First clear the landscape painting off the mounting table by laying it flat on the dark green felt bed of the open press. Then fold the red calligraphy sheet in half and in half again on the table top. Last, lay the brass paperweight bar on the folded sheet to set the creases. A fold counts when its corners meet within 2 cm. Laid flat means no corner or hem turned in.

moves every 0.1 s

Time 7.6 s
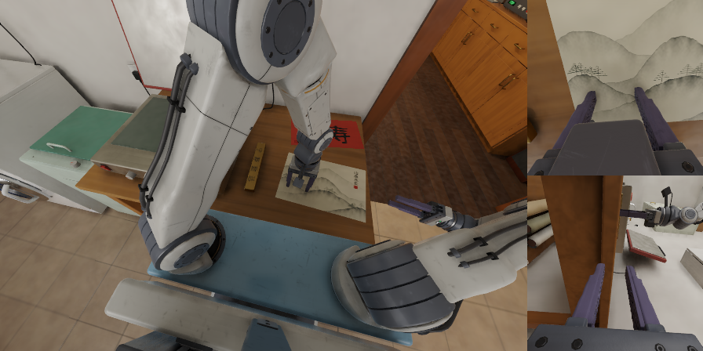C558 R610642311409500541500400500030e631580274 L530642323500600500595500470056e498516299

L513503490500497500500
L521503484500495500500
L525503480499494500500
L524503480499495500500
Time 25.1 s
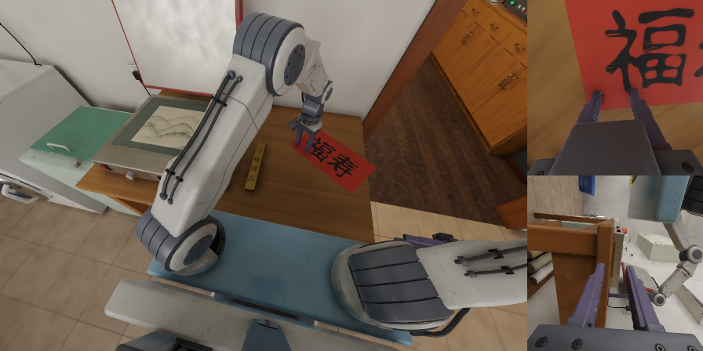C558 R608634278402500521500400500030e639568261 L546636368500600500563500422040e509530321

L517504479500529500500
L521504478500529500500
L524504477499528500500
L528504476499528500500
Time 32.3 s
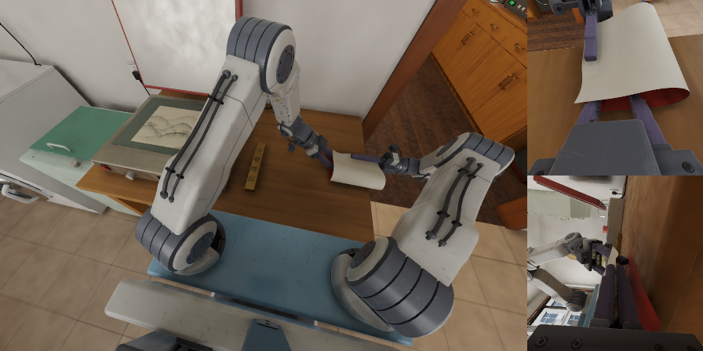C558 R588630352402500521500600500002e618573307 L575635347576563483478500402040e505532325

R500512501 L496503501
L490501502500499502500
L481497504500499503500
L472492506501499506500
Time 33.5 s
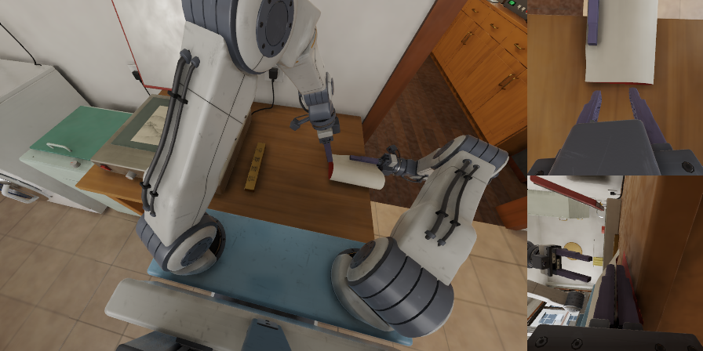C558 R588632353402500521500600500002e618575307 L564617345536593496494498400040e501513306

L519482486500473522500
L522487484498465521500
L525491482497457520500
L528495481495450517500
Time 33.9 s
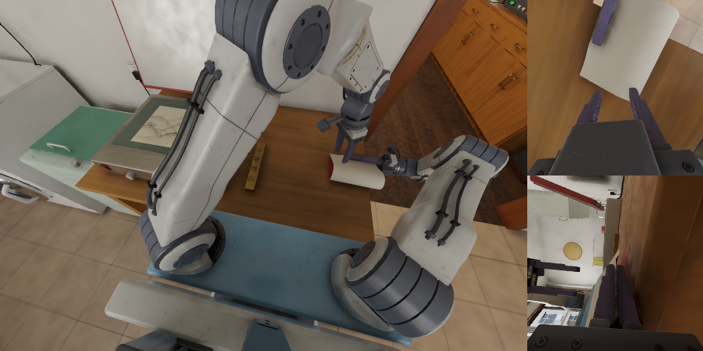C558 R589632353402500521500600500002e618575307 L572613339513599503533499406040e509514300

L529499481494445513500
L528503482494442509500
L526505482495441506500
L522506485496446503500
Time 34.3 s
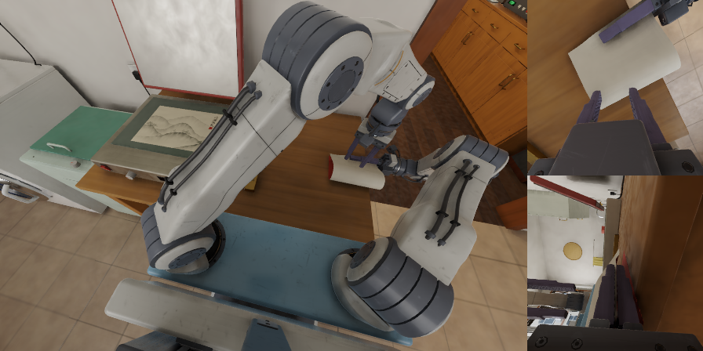C558 R589632352402500521500600500002e618575307 L581613334501600501583500444040e520522299

L516506488498453501500
L510505492499466500500
hold
hold
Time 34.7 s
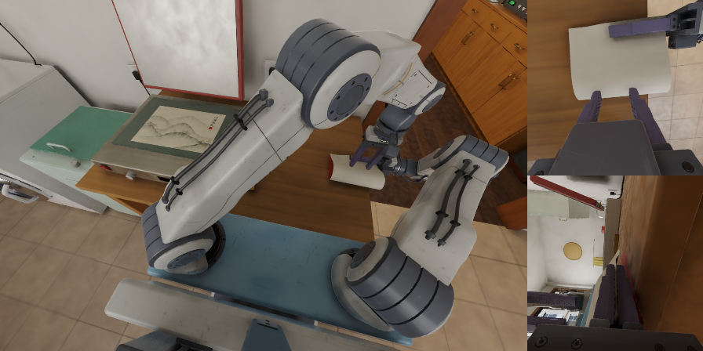C558 R589632353402500521500600500002e618575307 L584615331500600500597500478040e523526298

hold
hold
hold
L500505500500500500540
L500511499
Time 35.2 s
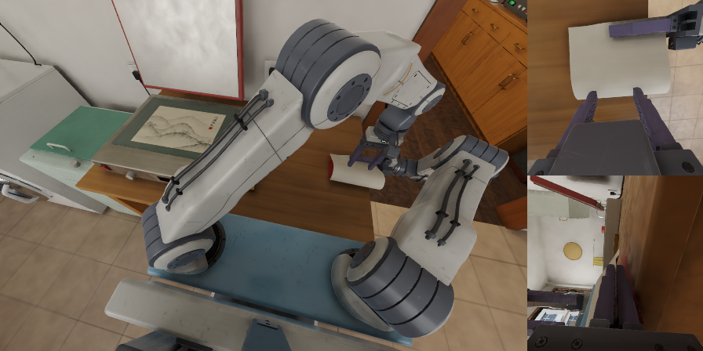C558 R588632353402500521500600500002e618575307 L584616331500600500598500479067e523526298

L499519497
L499524494
L498529491
L498531489
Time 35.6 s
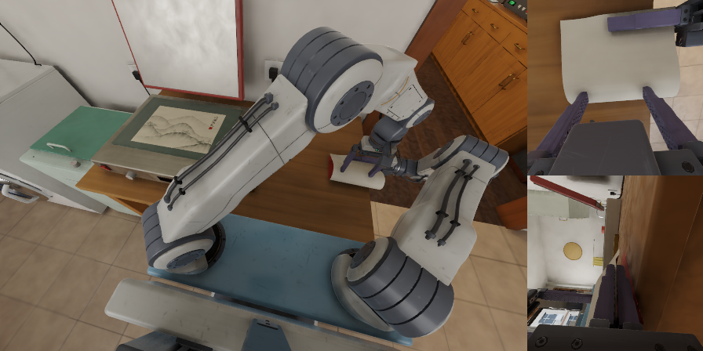C558 R588632353402500521500600500002e618575307 L584624329500600500598500479080e525527299

L497532488
L497531488
L498527491
L499522493
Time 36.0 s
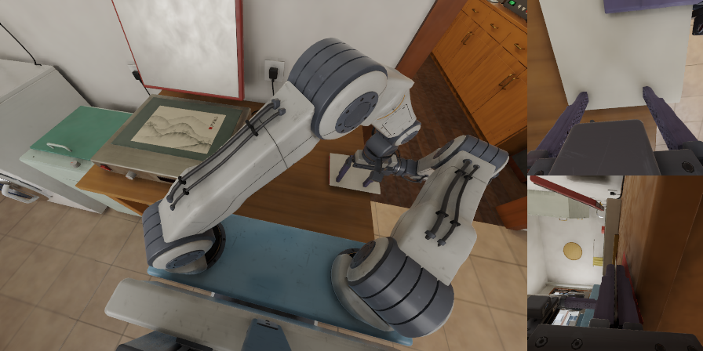C558 R588632353402500521500600500002e618575307 L583633325500600500598500479080e527530298

L499515496
L499510498
hold
L500501500
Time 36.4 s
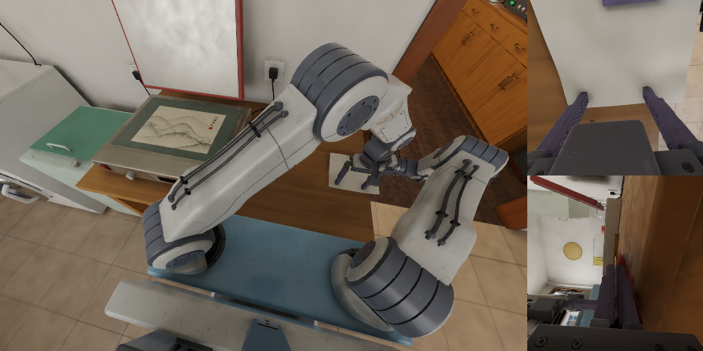C558 R589632352402500521500600500002e618575307 L583636325500600500598500479080e528531298

L499493500
L499483500
L498473501
L497468502
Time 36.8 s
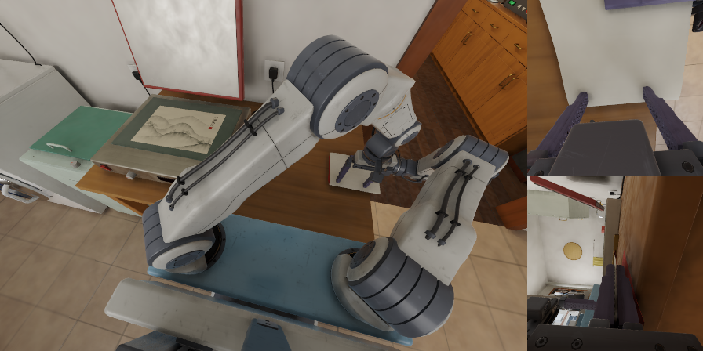C558 R583630357402500522500600500002e612573311 L577628329500600500598500478080e521527302

L497475502
hold
hold
hold
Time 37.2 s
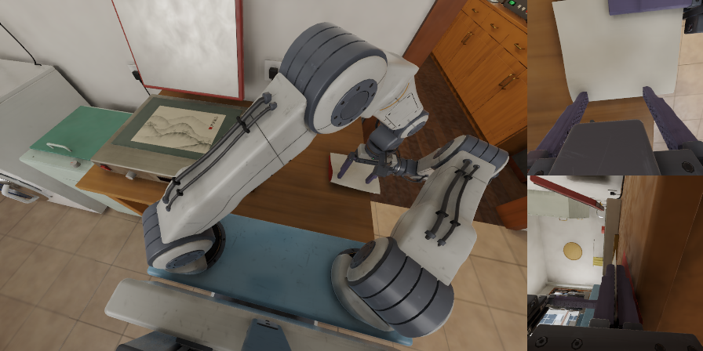C558 R583630357402500522500600500002e612573311 L576624330500600500598500478080e519524301

hold
L493494502500500500460
L485489505500500500460
L475489507500500500460
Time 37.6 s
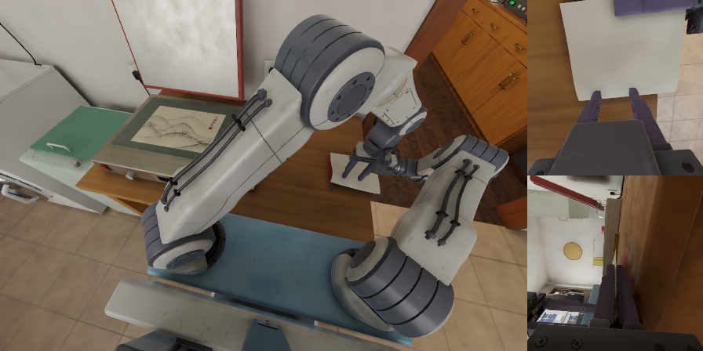C558 R586635355402500522500600500002e615578309 L577627329500600500597500478040e520528300

L471496507499500500480
L475507505
L482517503
L490525501
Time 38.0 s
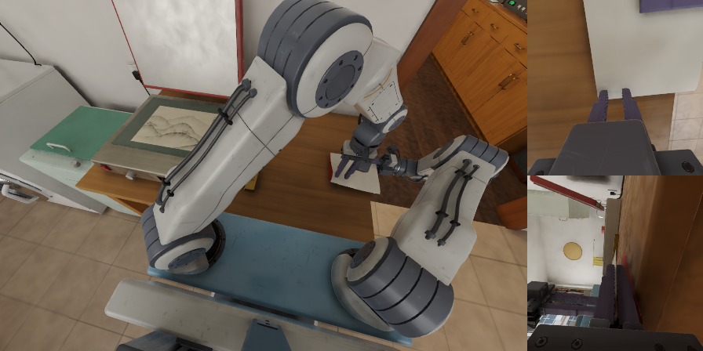C558 R589632353402500521500600500002e618575307 L572626328500600499598500479020e519521298

L495529500
L498527499
L499522499
L500516499
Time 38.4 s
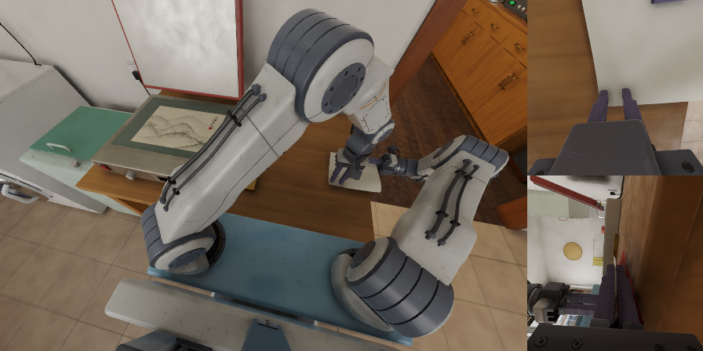C558 R588632353402500521500600500002e618575307 L571634327500600499598500479020e521524299

L500511499
L500507499
hold
hold
hold
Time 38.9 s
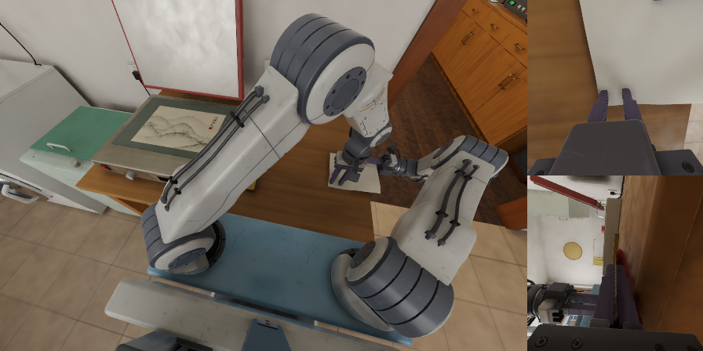C558 R589632353402500521500600500002e618575307 L571636327500600500598500479020e522525300

hold
R500497500500500500511
R501493501
R502495504
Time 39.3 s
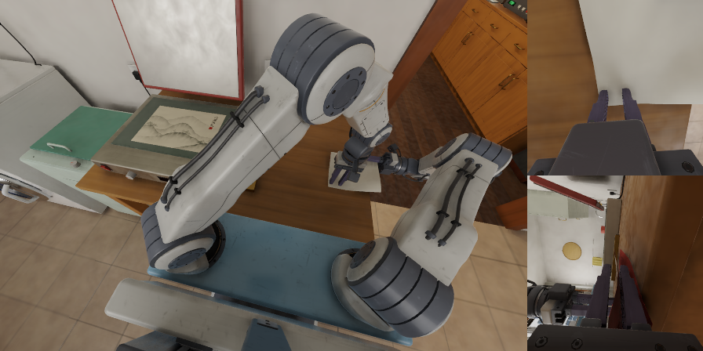C558 R589631353402501521501600500012e618574307 L571636327500600500598500478020e522525300

R505494510
R513492520500503501500
R523492526501506500500 L500502500500501500500
R540487518506511498500 L498502501500505500500
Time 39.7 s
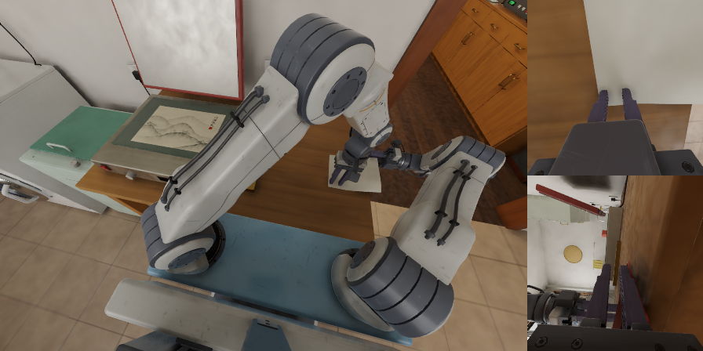C558 R588626363403500525501600501013e612574311 L565634332500600500597500477020e516523304

R556483503513515496500 L497502501500511500500
R566480485522518492500 L495502502500518500500
R568480474528518488500 L493502502500524500500
R559484469531515486500 L492502502500528500500
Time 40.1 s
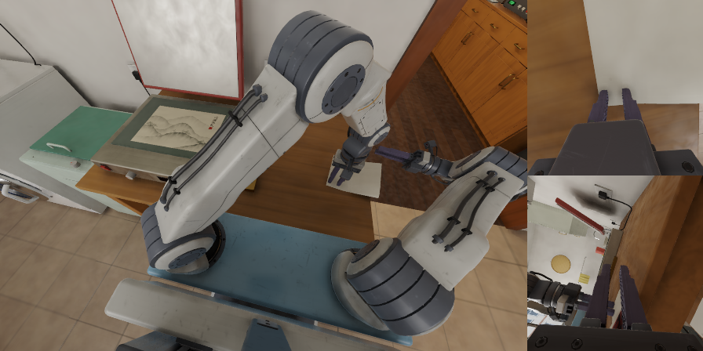C558 R612626357410501543512596523013e622578300 L567639330500600500591500458020e519528303

R548488470529512486500 L493502502500529500500
R530493478521508490500 L495502501500521500500
R516496488 L497502501500512500500
hold
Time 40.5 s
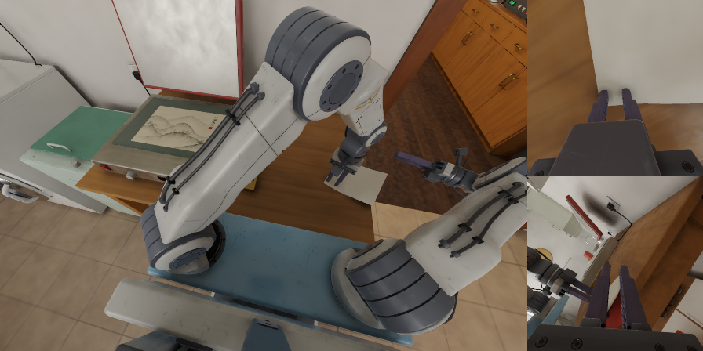C558 R622623350414500551525587543013e627575291 L566639331500600500579500439020e518527303

R501500499501500499500
R500500500
hold
R500500495506500497540 L498502500500503501500
R499500485516500491540 L498502501500508500500
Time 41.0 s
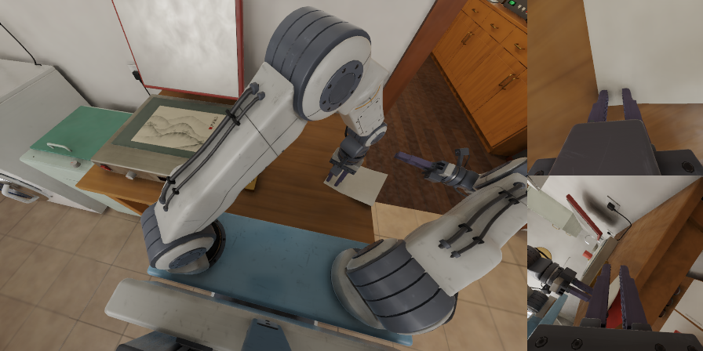C558 R622623350414500551526586544025e628575291 L566639331500600500579500438020e518527303

R498501473528500483535 L498502501500514500500
R497501463539500477500 L498502501500519500500
R496501457546500473500 L498502500500523500500
R496501453550500470500 L499502500500526500500
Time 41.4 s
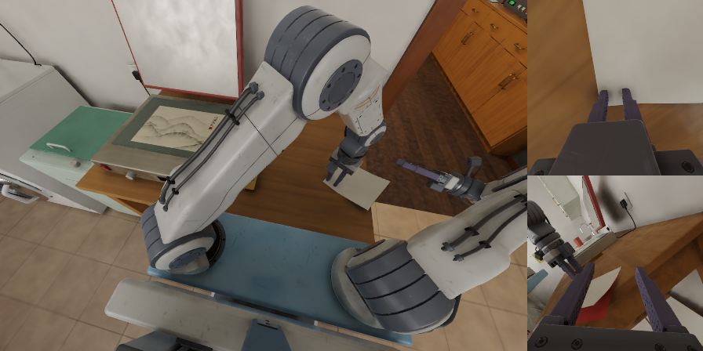C558 R621624340414500551542556571060e630571286 L565639331500600500566500425020e518527303

R495501452551500469500 L501502499500528500500
R495502451552500469500 L503502498500529500500
R493504450553498470500 L506502498500530500500
R492505448554496472500 L507502497500531500500
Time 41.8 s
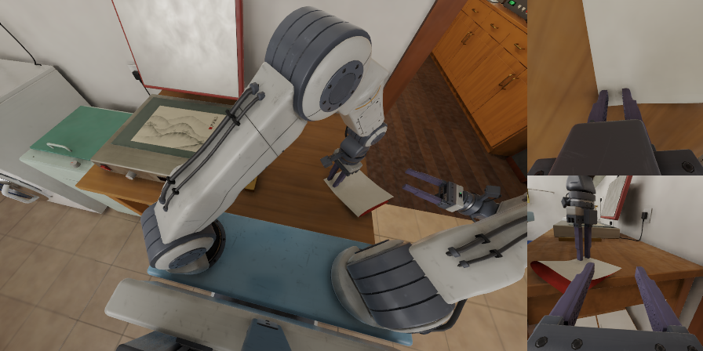C558 R622621321414500551551492586060e635562275 L569636328500600500540500408020e521524300

R489507446554493473500 L509502497500531500500
R488509444554491474500 L510502496500530500500
R486510443554490475500 L511502496500529500500
R486511442554489475500 L511502496500527500500
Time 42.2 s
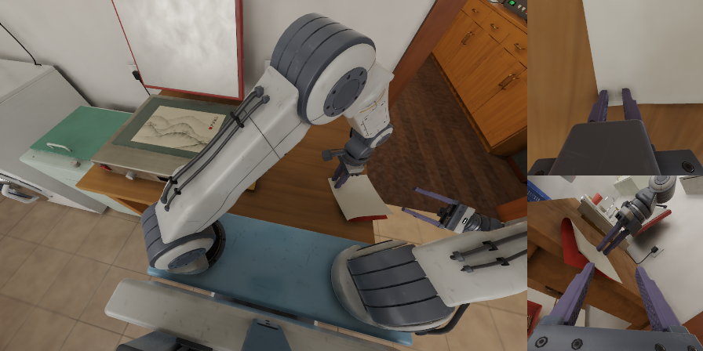C558 R613621308410497543533432565060e632561272 L566634331500600500507500400020e517523304

R484512447553489477500 L510502497500524500500
R483514455549488479500 L509502497500521500500
R483515467542488484500 L507502498500516500500
R483514479533488488500 L505502498500510500500
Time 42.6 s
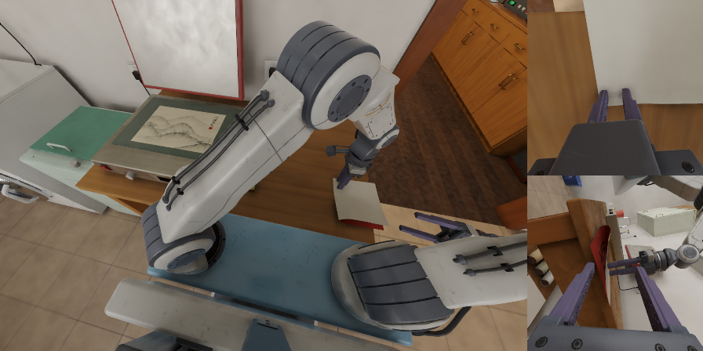C558 R613628288404499530507402519060e639565263 L574636326500600500483500401020e524526299

R487511488522490493500
R492507495512494496500
hold
hold
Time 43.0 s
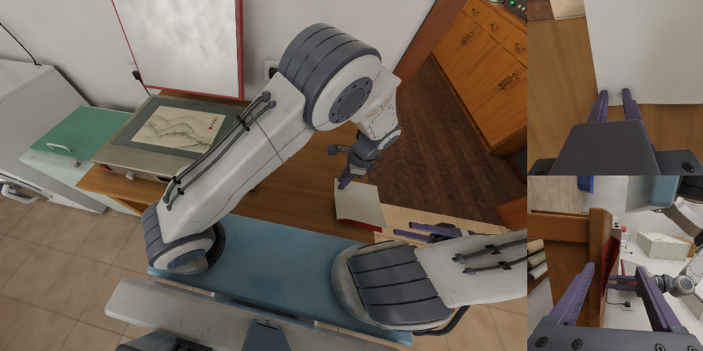C558 R604636285402500522500400500060e632572265 L569642327500600500478500402020e518532300

hold
hold
R487503504500500500494
R474505507
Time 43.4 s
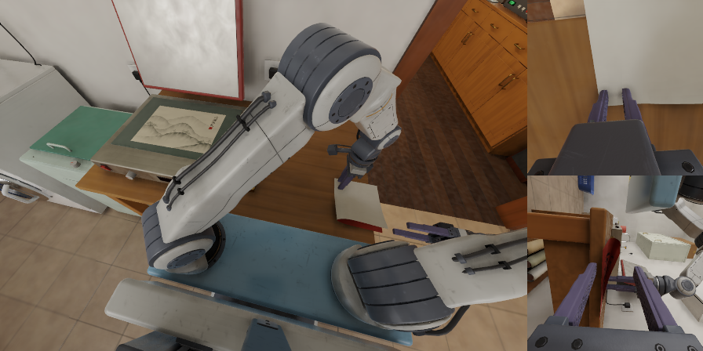C558 R605634288402500522500400500054e635569267 L573639328500600500478500402020e521530302

R464505509
R463501509
R472493506
R482484504
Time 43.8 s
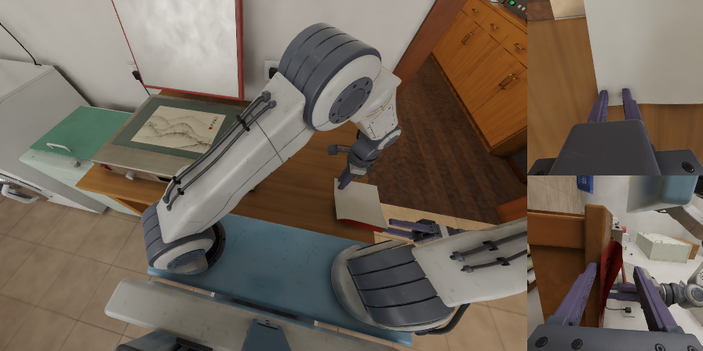C558 R591629292402500522500400500054e631560273 L569634330500600500478500402020e518524303

R492478502497500500500
R496477503493500501500
R495482504487500503500
R491488507482500504500
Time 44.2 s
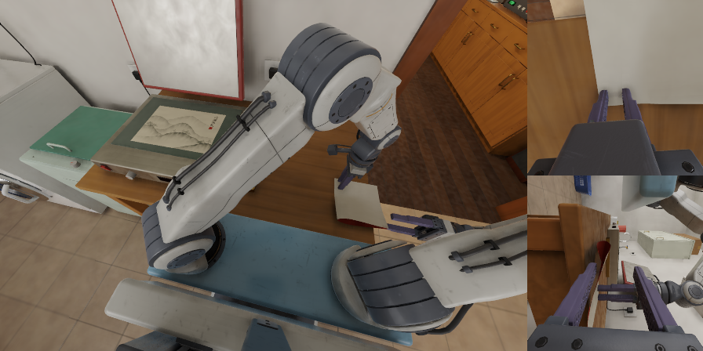C558 R595624289402500521502400509054e635555269 L575636326500600500479500402020e524527299

R481495510477500506500
R473500513473500506500
R468502514470500507500
R469503514470500507500
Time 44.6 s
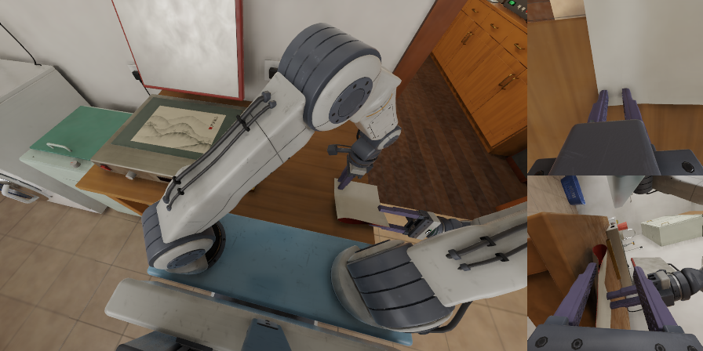C558 R587624293402500521508408538054e633553273 L575636326500600500479500402020e524527299

R473503512475500506500
R478502509482500504500
R485502505490500502500
hold
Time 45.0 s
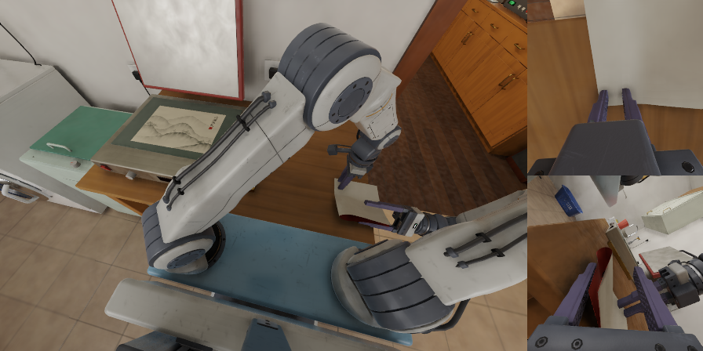C558 R580624296402500521512418556054e631552278 L575636326500600500479500402020e524527299

hold
hold
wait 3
R500499500500500500460
R500499501500500500460
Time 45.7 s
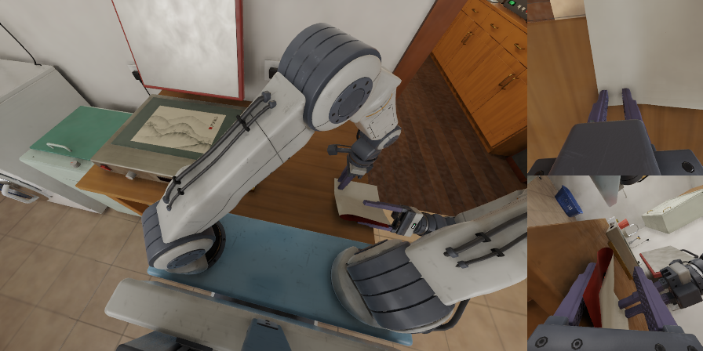C558 R579625296402500521512418556051e631552278 L575636326500600500479500402020e524527299

R500500501500500500460 L500503500
R500500500500500500480
hold
hold
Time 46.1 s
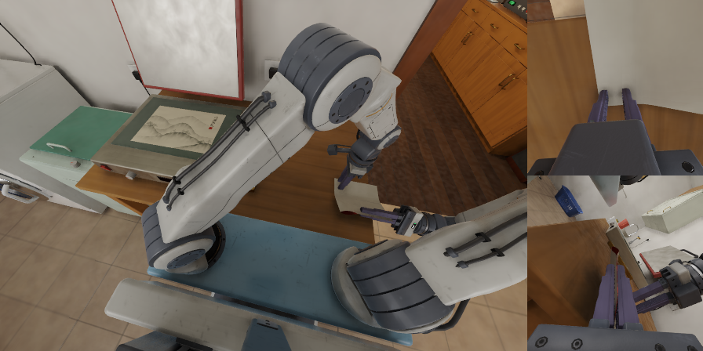C558 R579625296402500521512418556002e631552278 L575636326500600500479500402020e524527299

hold
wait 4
R498500501492500502500 L498503500499500498500
R495500502479500505500 L494503501499500496500
R490498504467500508500 L489502502498500491500
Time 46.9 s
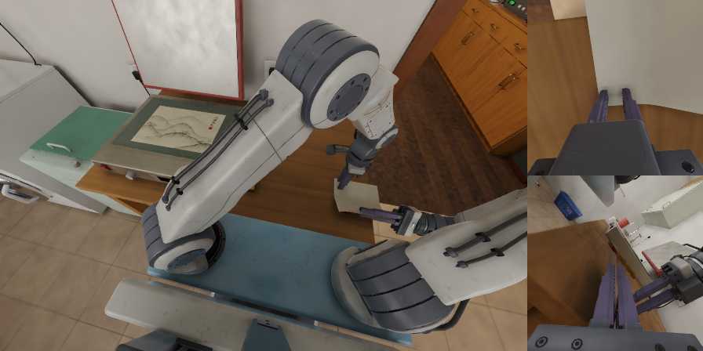C558 R576628299402500522515426566002e628555280 L572639329503600499478500403020e521529302

R485496506459500509500 L483502503497500487500
R482494509456500510500 L480502504496500484500
R483492511454500511500 L480502505496500483500
R487491514451500511500 L483502504496500483500
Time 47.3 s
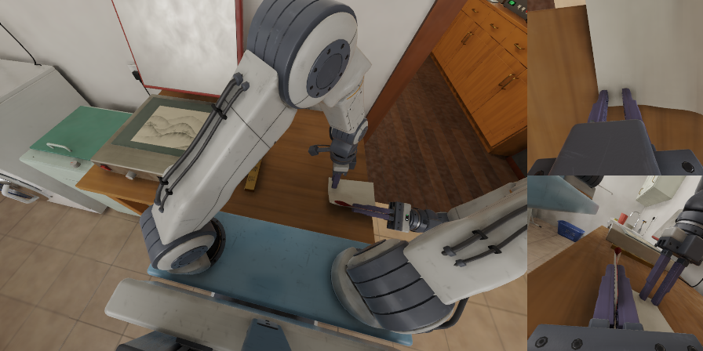C558 R571626302403500522521468592002e626553284 L567639329520598495477500403020e513523304

R492490516449499512500 L486503504496499484500
R497490518446499513500 L491503503497499485500
R501491519445500513500 L494503502497499485500
R503493520443500513500 L496503502497500486500
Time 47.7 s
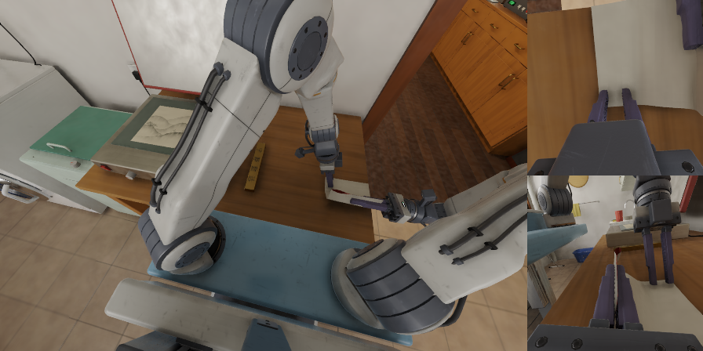C558 R570623308402500522521529593002e622551288 L564639330538592491477500403020e507521307

R504495521441500513500 L497503502497500486500
R504498521440500514500 L497503501497500485500
R505500521441500513500 L497503501496499484500
R504502519444500513500 L498503501496499482500
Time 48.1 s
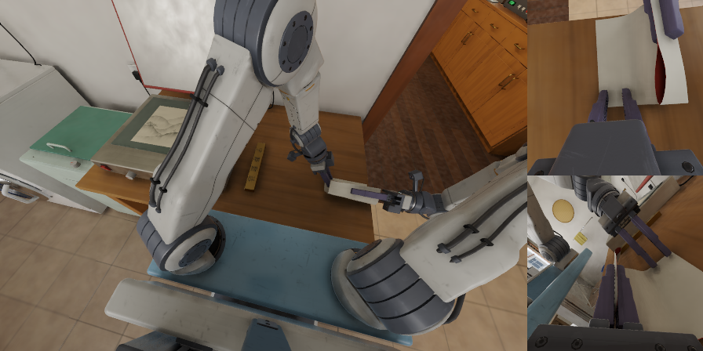C558 R571622314402500521512583555002e620550292 L564638330553584487477499403020e504521311

R504504517448500512500 L498503501496500481500
R503505516456501510500 L498503501496500480500
R504506518464501508500 L498503501495500480500
R505507520475500505500 L498503502496499483500
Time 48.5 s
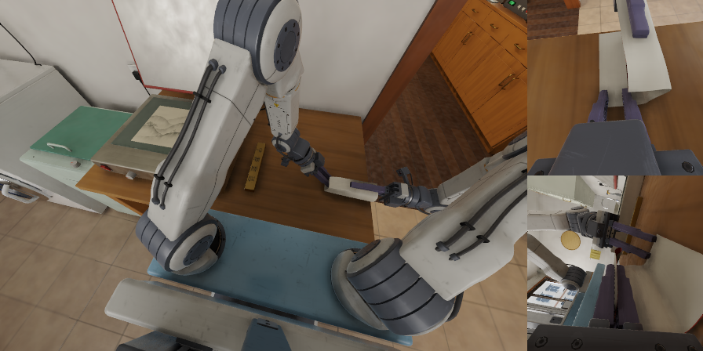C558 R575620317402500521502599510002e622549293 L566635327571568484478500402020e505522316

R505509524485500503500 L498504502497499486500
R505512525492500501500 L498504502498499491500
R505515524
R504518520 L499504501
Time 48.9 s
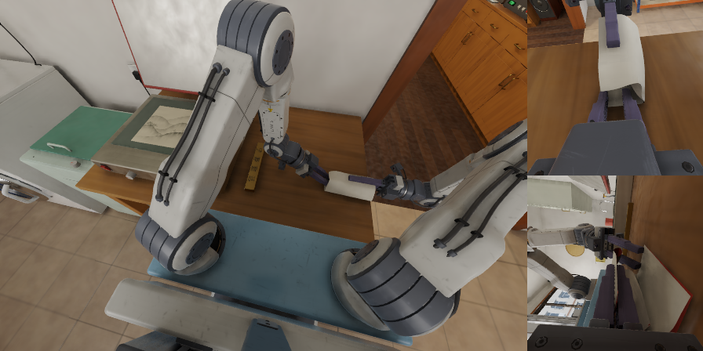C558 R577624325402499521499600500002e621554297 L566634328579559482478500402020e504526321

R503520514
R501519509
R501515505
R500510502
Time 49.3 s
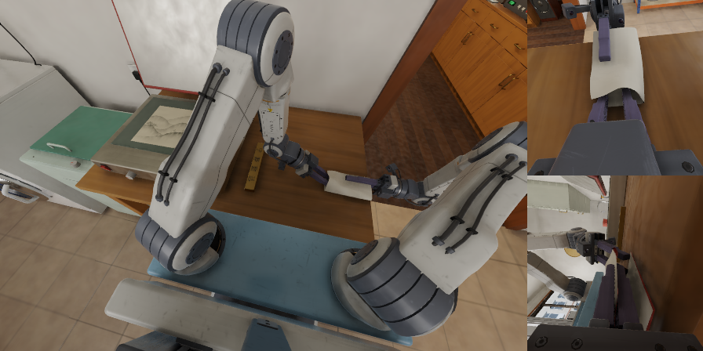C558 R577629328402500521500600500002e621560300 L566634328579559483478500402020e504526321

R500506501
hold
hold
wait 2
R499502498
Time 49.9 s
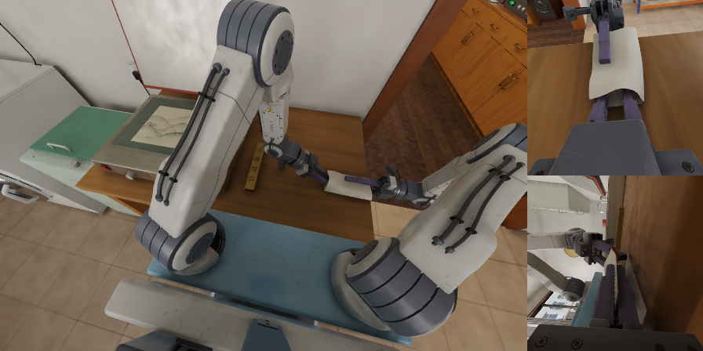C558 R577630328402500521500600500002e621561300 L566634328579559483478500402020e504526321

R499503497
R499505497
R499505497 L498504501
L493502502
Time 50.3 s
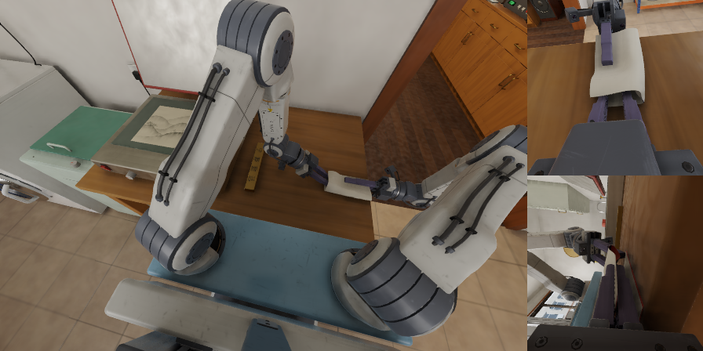C558 R577632327402500521500600500002e622562300 L566634328579559483478500402020e504526321

L486499504500500502500
R500501500 L476495506501500504500
L468489508502500508500
L463481508503500513500
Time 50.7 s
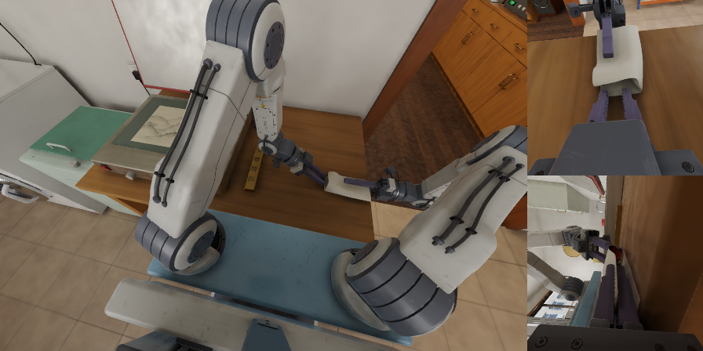C558 R571630331402500522500600500002e616560304 L554631333576562483478500402020e494521326

L459477508504500519500
L457475507505500524500
L456475506506500527500
L455478506506497530500
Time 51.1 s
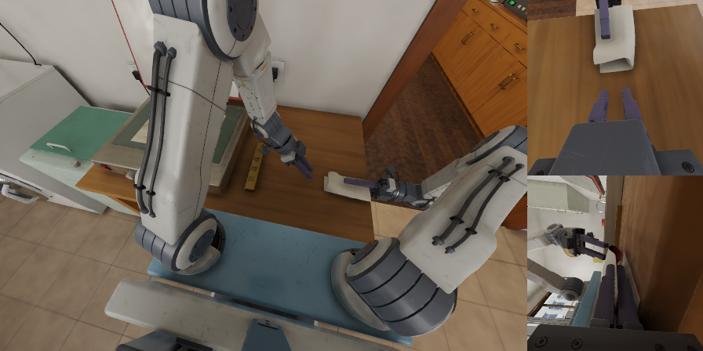C558 R571630331402500522500600500002e616560304 L540623335560579486478499403020e485508314

L455481507506493531500
L455485507505487530500
L455489508504481529500
L454493507502472527500
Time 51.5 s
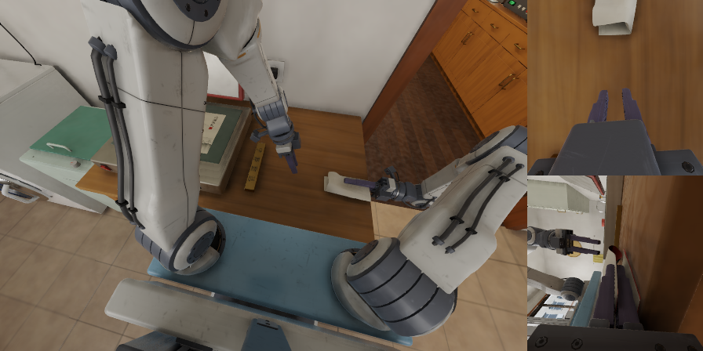C558 R571630331402500522500600500002e616560304 L525618337532595495489498401020e480501301

L453496507500464525500
L453498505498455521500
L453499504496449516500
L453501503496445512500
